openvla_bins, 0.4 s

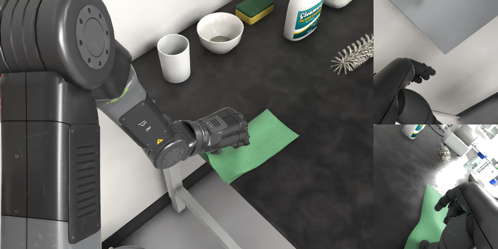R 92 32 813, 32 41 85, 76 -65 3, 35, tips 16 13 124, 15 83 125, 6 44 74, -10 41 66, -21 39 59. L -462 168 540, 7 59 80, 64 59 -49, 96, tips 15 12 123, 21 -106 124, 4 -106 125, -13 -107 122, -28 -104 102. Camera 1605, -7 -59 -80

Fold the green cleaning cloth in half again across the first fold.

125 131 126 127 122 120 111 127 126 128 128 128 128 128 128 128 128 128 128 128 128 128 128 128 127 128 128 128 255 128 128 128 128 128 128 128 128 128 128 128 128 128 128 128
